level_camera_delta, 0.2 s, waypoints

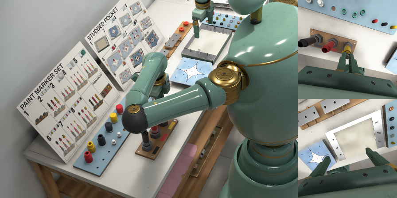R 112 1236 1710, 0 100 0, 58 0 81, 110. L -98 1254 1263, 0 100 0, 43 0 90, 11. Base. Camera 1379, -8 69 72, 99 11 0

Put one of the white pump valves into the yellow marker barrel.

R500500500 L501498500500500500490 B500500500
